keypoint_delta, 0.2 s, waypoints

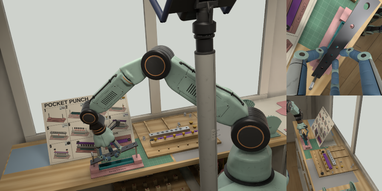R -192 705 1042, 20 95 22, 27 16 -95, 29, tips 0 -26 146, 17 13 144, -16 13 144. Base. Camera 787, -3 38 92, 100 7 0

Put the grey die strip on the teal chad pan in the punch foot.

R503493506499508476490500505t500510497i495493497m504494497 B500500500
